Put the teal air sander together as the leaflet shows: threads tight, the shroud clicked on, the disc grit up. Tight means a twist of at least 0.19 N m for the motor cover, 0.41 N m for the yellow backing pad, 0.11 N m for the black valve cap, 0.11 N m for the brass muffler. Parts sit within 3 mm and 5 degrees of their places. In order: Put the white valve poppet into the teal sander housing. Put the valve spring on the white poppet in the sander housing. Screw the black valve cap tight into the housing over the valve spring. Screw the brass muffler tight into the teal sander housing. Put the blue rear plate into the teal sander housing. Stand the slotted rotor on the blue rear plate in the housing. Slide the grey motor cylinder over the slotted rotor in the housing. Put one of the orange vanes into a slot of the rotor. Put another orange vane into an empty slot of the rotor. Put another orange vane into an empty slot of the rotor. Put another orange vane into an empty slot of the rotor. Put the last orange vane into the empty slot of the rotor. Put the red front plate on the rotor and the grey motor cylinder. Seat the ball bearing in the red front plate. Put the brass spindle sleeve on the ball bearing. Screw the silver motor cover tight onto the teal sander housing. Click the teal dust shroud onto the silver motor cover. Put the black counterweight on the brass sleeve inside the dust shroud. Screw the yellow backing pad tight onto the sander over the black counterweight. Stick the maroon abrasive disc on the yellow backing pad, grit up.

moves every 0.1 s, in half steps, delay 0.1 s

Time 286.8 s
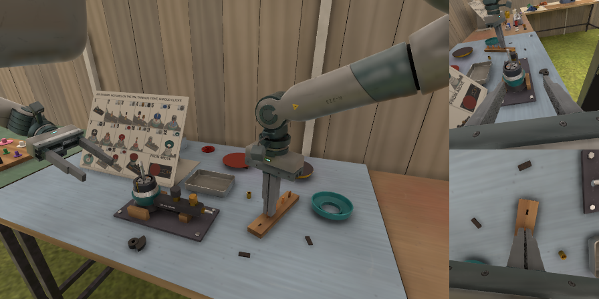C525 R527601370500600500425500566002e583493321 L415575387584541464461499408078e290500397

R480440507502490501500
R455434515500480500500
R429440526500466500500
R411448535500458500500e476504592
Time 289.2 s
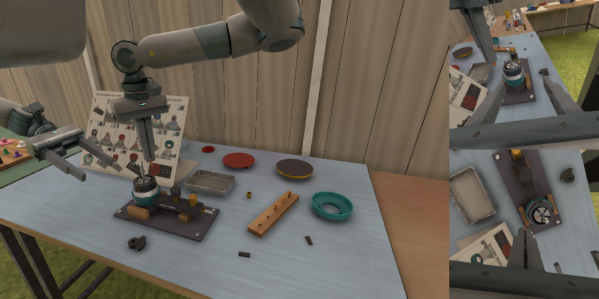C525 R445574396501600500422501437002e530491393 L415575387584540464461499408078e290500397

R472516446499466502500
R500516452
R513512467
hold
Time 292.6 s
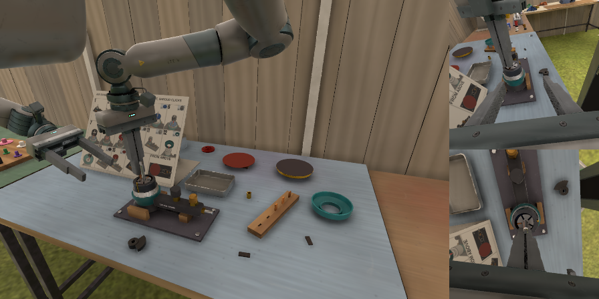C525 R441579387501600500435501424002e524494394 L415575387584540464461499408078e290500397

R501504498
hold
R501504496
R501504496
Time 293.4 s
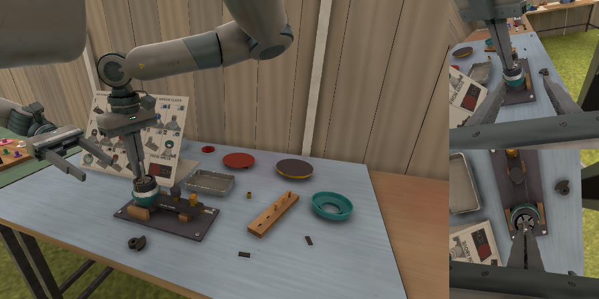C525 R441580387501600500435501424002e524495394 L415575387584540464461499408078e290500397

R499504497
hold
R501502498
hold
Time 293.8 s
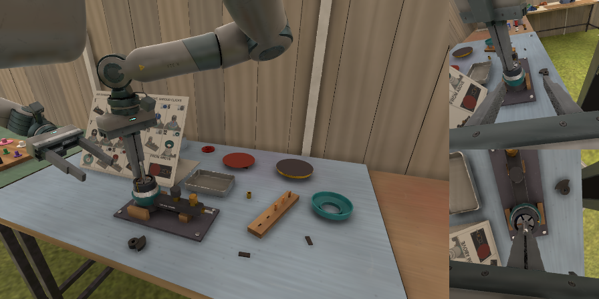C525 R441581387501600500435501424002e523495394 L415575387584540464461499408078e290500397

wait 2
R501500496
R502500494
hold
R504498495500500500514
R501498496500500500507
hold
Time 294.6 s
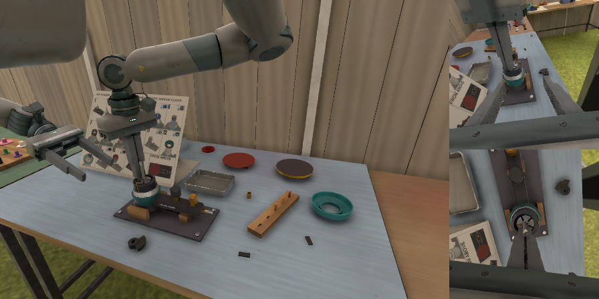C525 R441581387501600500435501424014e524495394 L415575387584540464461499408078e290500397

hold
hold
hold
R501494498
R499478502
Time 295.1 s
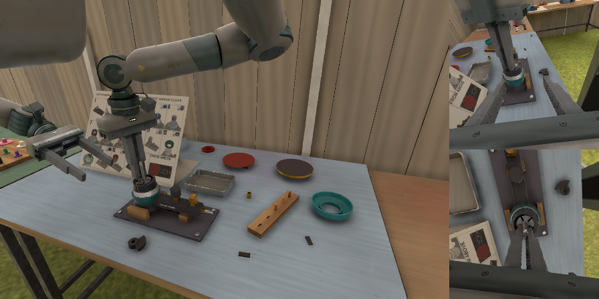C525 R441581387501600500435501424008e524495394 L415575387584540464461499408078e290500397

R498462510502502501500
R507456526499516502500
R520460542499530502500
R535470553499544502500
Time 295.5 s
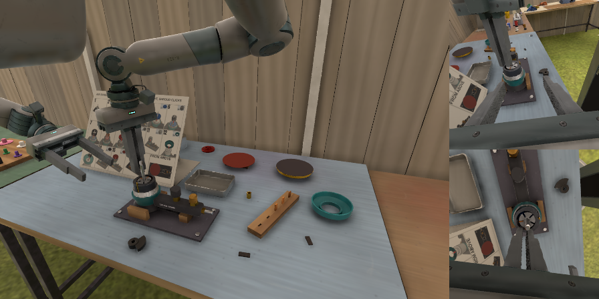C525 R441576389500600500432500426008e524493395 L415575387584540464461499408078e290500397

R548480552500550500500
R570490534500552500500
R591496515500554500500
R608502493500554500500
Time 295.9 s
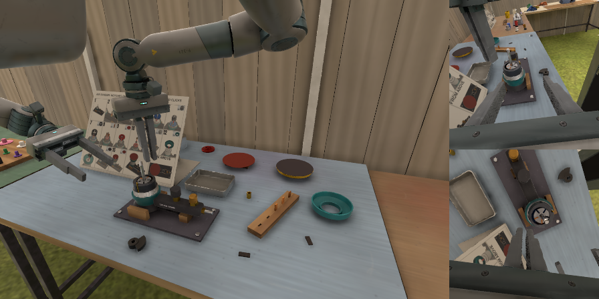C525 R449573397500600500416500446008e531490393 L415575387584540464461499408078e290500397

R616504484500554500505
R618506478500554500500
R618508478500554500500
R618510478500554500500
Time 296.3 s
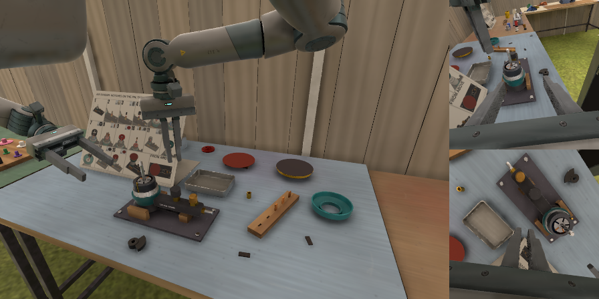C525 R466574395500600500404499472013e547491382 L415575387584540464461499408078e290500397

R619514476500552500500
R621520473500552500500
R621526466501552498500
R621530462501552498500
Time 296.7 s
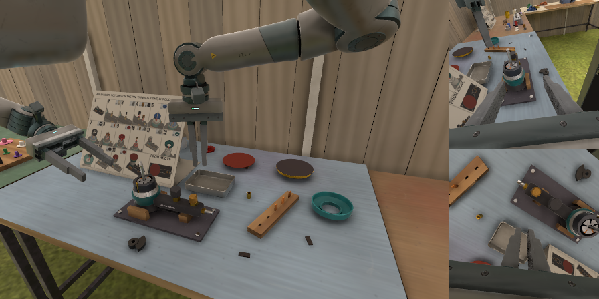C525 R484577392499600500400499499013e562490368 L415575387584540464461499408078e290500397

R619532461501552498500
R619532461500550500500
R621534460500550500500
R623536461500550500500
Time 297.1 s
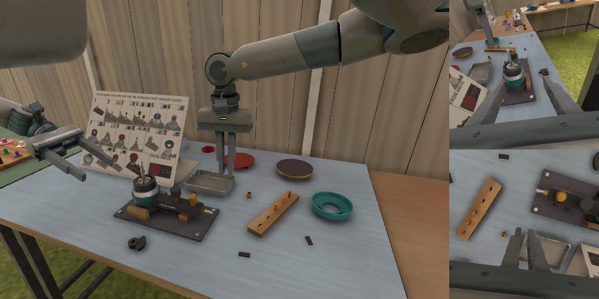C525 R502582386499600500404499526013e573491351 L415575387584541464461499408078e290500397

R623536461500552500500
R622536463500552500500
R618538463500550500500
R603550468501544498500e522490423
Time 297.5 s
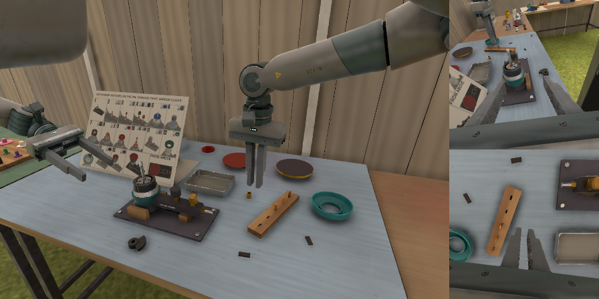C525 R521587381499600500414499551013e582489333 L415575387584541464461499408078e290500397

R581562474501534498500
R552566482501522498500
R528562490
R510542496
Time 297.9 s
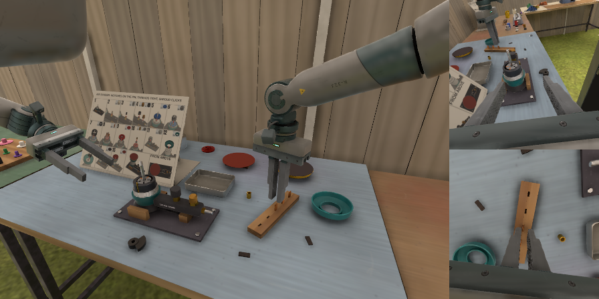C525 R533596377499600500425500566013e584488322 L416575387584541464461499408078e290500397

R503524499
hold
hold
hold
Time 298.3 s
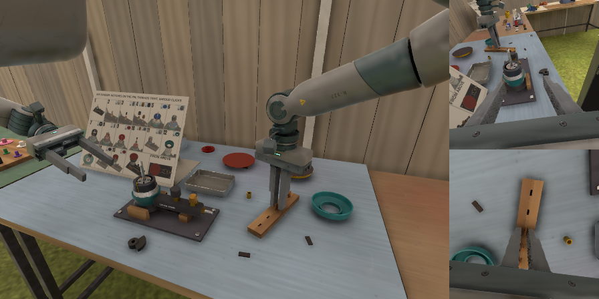C525 R534601377500600500425500567013e583491322 L415575387584541464461499408078e290500397

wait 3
R498498499
hold
hold
R496498500
R495496502500500500496
hold
R497498501500500500497
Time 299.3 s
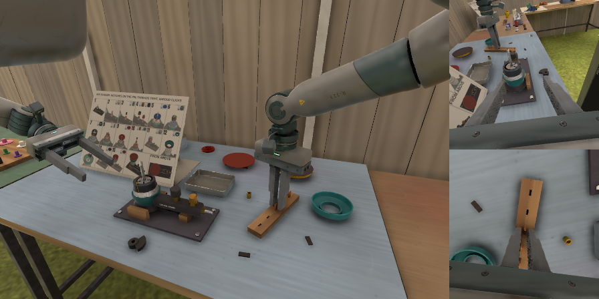C525 R533601377500600500425500567011e583491323 L415575387584541464461499408078e290500397

R499498497500500500497
hold
R499500497500500500497
hold
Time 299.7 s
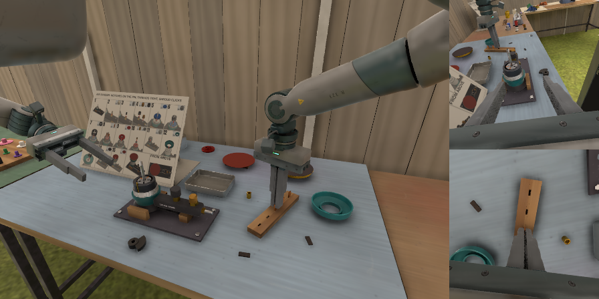C525 R533600378500600500425500567002e583491323 L415575387584541464461499408078e290500397

hold
R501498498500500500504
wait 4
R499478497
R496458499502502501500
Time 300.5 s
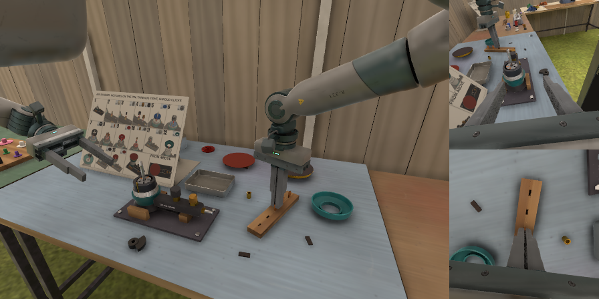C525 R533600378500600500425500567002e583491323 L415575387584541464461499408078e290500397

R478438502502508501500
R454432503500516500500
R424436506500524500500
R401444510500532500500
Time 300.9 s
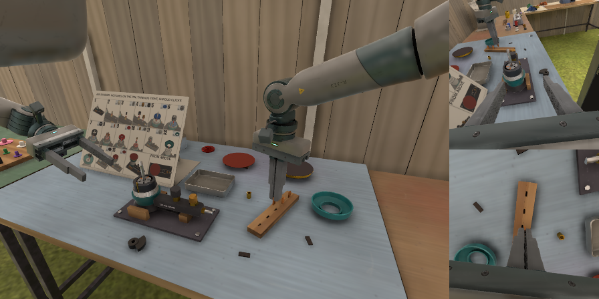C525 R531593378500600500428499569002e584489322 L416575387584541464461499408078e290500397

R390450510500536500500e471528568
R383454512500538500500
R383454512500538500500
R382456511500538500500
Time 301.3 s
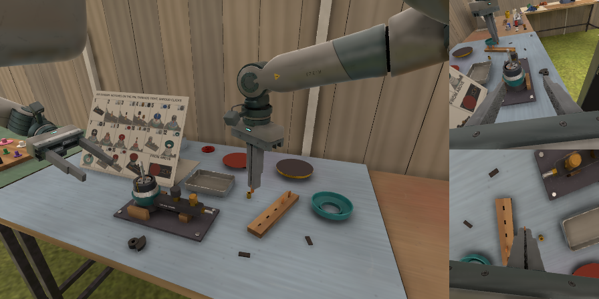C525 R515585380500600500441500581002e581492331 L415575387584541464461499408078e290500397

R382456509499538502500
R382456509499540502500
R380460508500540500500
R379466508500540500500
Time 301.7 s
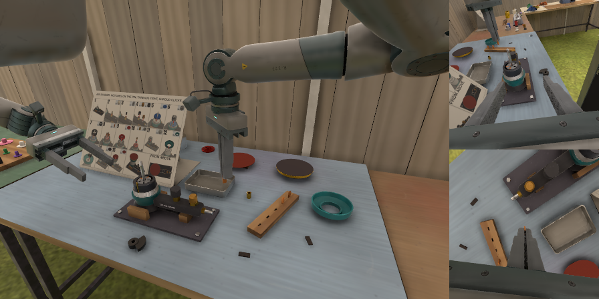C525 R498579382500600500458500591002e573499344 L415575387584541464461499408078e290500397

R376478504500542500500
R374488502500542500500e401560581
R373496499500544500500
R373498499502544501500
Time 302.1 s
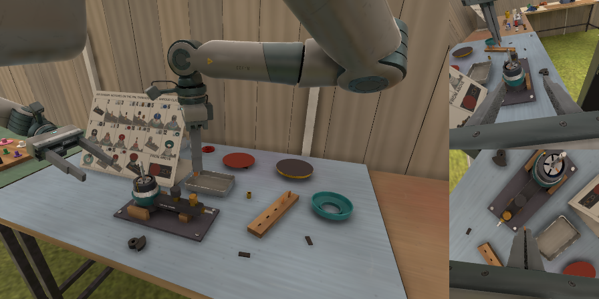C525 R479575383500600500479500598002e559508357 L415575387584541464461499408078e290500397

R375500500502542501500e388548570
R380506500502538501500e393532569
R399512501502526501500
R422518501
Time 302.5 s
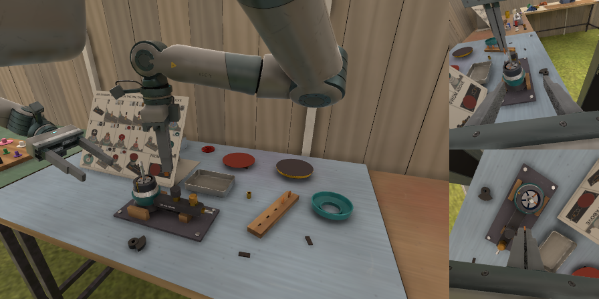C525 R460575383500600500501500600002e542516368 L415575387584540464461499408078e290500397

R453514499
hold
R493502497
hold
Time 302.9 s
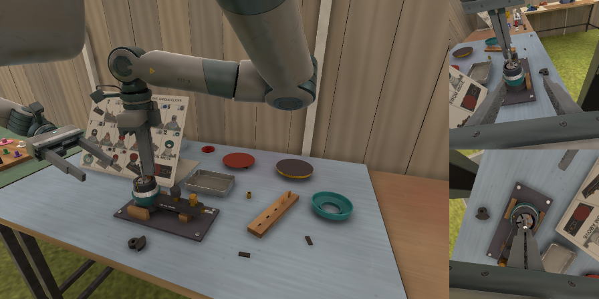C525 R450577384500600501508499600002e533519372 L415575387584540464461499408078e290500397

hold
hold
R501500498
R501502496
hold
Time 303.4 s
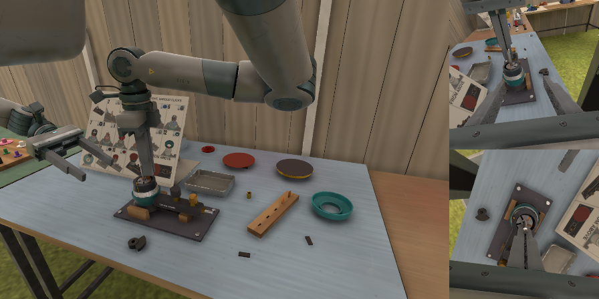C525 R450577384500600501508499600002e533519372 L415575387584540464461499408078e290500397

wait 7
R501498496
hold
R501500496
hold
R501502496
R501504496
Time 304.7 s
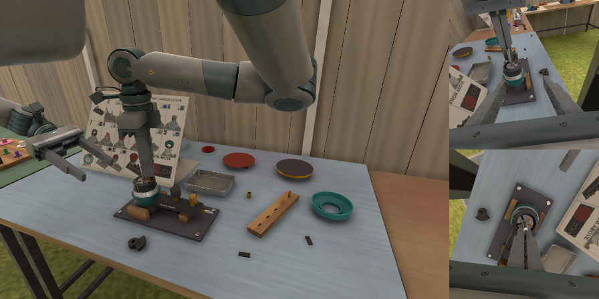C525 R450578384500600501508499600002e533519372 L415575387584540464461499408078e290500397

hold
R503504499
R503504499
R501504498
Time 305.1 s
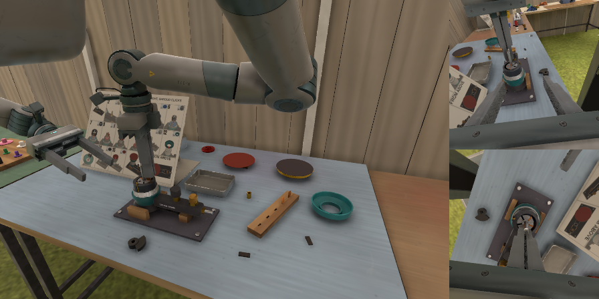C525 R450579383500600501508499600002e533519372 L415575387584540464461499408078e290500397

R501504498
hold
R501504498
hold
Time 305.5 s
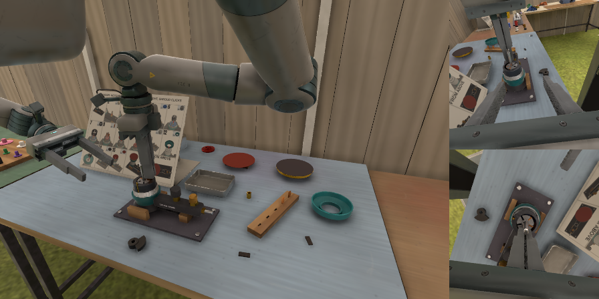C525 R450579384500600501508499600002e534520371 L415575387584540464461499408078e290500397

R501504498
R501504498
R501504498
R501504496
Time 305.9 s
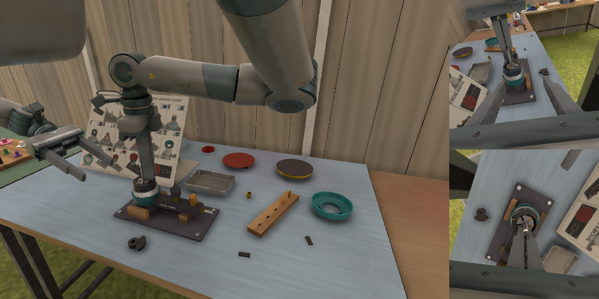C525 R450580384500600501508499600002e533520371 L415575387584540464461499408078e290500397

R501504496
R501504496
hold
R501502496
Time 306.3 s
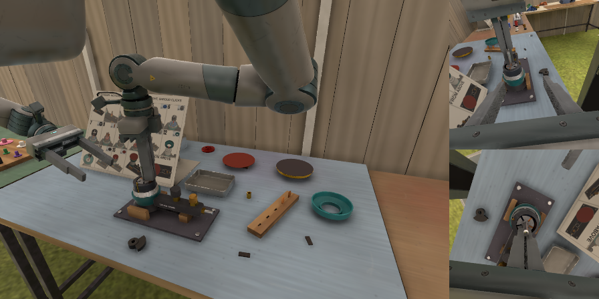C525 R450581384500600501508499600002e534520371 L415575387584540464461499408078e290500397

R501502496
hold
hold
hold
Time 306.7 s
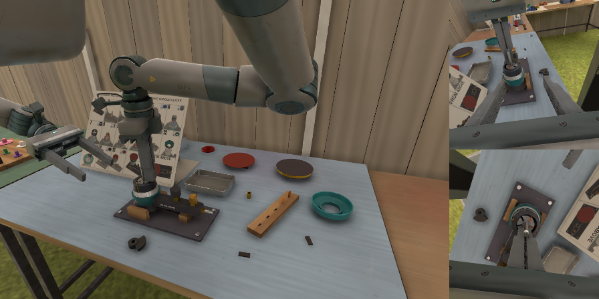C525 R450582383500600501508499600002e534520370 L415575387584540464461499408078e290500397

hold
R499498497
hold
R499498497500500500514
R501500498500500500507
R501500498500500500494
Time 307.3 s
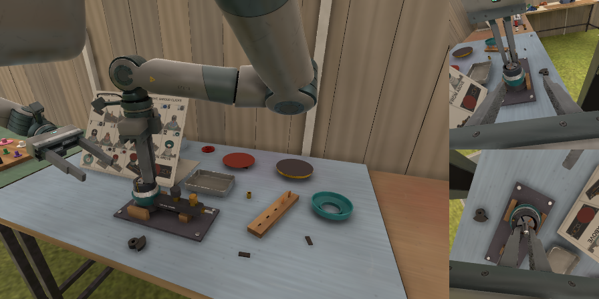C525 R450582383500600501508499600016e533520371 L415575387584540464461499408078e290500397

R501498498
R501494498
R507478498
R518462498
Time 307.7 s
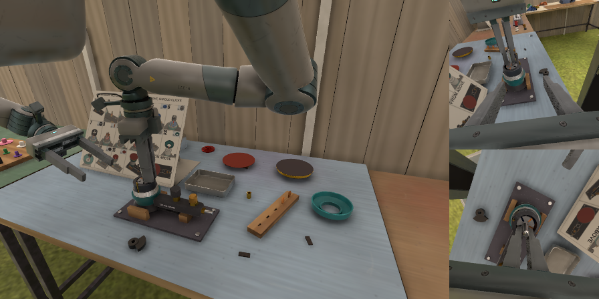C525 R450581384500600501508499600010e533520371 L415575387584540464461499408078e290500397

R546460499500490500500
R578468499500478500500
R604482498498466499500
R618492500498460499500
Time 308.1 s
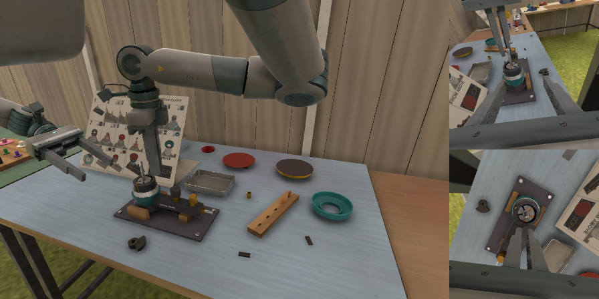C525 R457576384500600501502499600010e538516371 L415575387584540464461499408078e290500397

R623496499497458501500
R627498501499458502500
R627500501499458502500
R629502502500458500500
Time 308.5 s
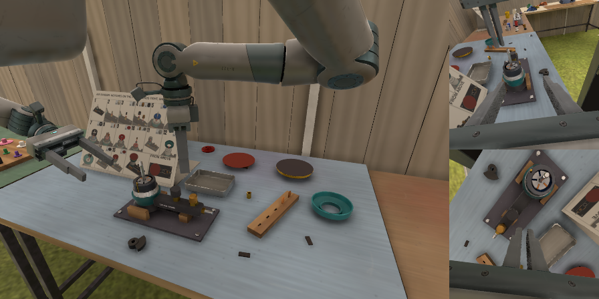C525 R475576384499600500480500598010e555507364 L415575387584540464461499408078e290500397

R627512501500460500500
R627520499500464500505
R626528498500466500500
R624532497500468500500
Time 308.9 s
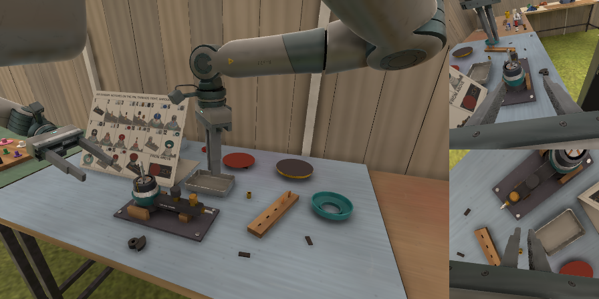C525 R494578385499600500460500592015e570497352 L415575387584540464461499408078e290500397

R622534497500468500500
R622534497500468500500
R624532497501466498500e541456435
R624534497501466498503
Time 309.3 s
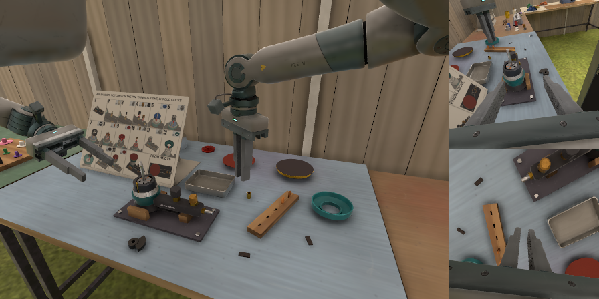C525 R513583385499600499445500583015e578490339 L415575387584541464461499408078e290500397

R624532497501466498500
R620536496500468500495
R602548498502474501500
R581562498502478501500
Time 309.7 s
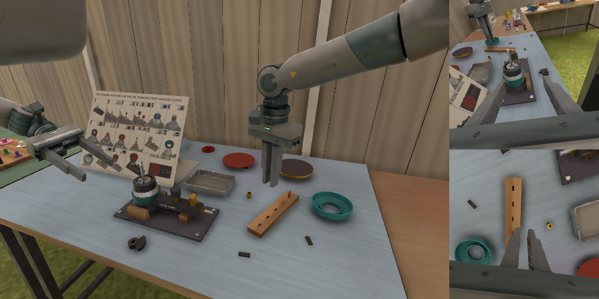C525 R531589385499600499431500572013e584485330 L415575387584541464461499408078e290500397

R551568497
R527562498
R509542499
R501524498
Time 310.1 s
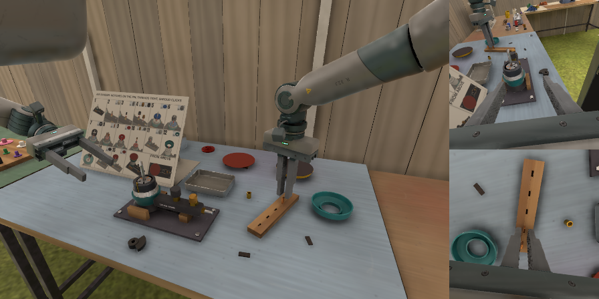C525 R540598384499600499426500567013e584486327 L416575387584541464461499408078e290500397

hold
hold
hold
hold
hold
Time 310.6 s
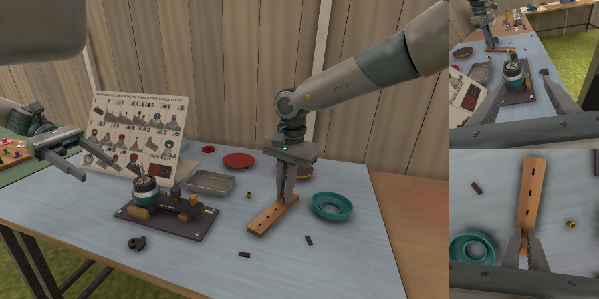C525 R539601384499600500426500567013e583488327 L415575387584541464461499408078e290500397

hold
hold
R498498499
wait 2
R500498500
R502498501500500500496
hold
R500498500500500500497
hold
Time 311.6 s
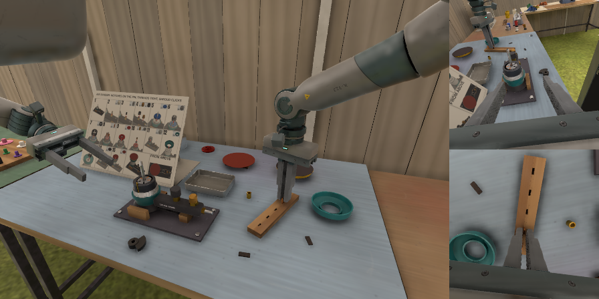C525 R540600385499600499426500567008e583488327 L415575387584541464461499408078e290500397

R501498498500500500497
hold
hold
R499500497500500500504
